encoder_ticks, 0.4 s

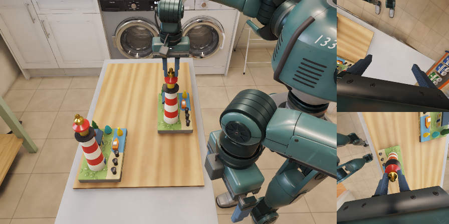R joints 96 51 -88 115 96 -95 169, 406 -198 1119, -1 -1 -100, 97 -25 0, 25. L joints 124 53 -118 111 -71 84 -128, 421 240 1149, 0 0 -100, 0 100 0, 110. Torso joints 503. Base. Camera 582 422 1595, -18 -67 -72, -96 27 -1
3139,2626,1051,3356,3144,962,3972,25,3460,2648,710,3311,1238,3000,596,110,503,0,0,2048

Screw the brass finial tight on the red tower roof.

3139,2625,1052,3356,3145,962,3973,40,3460,2648,710,3311,1238,2999,596,110,503,0,0,2048
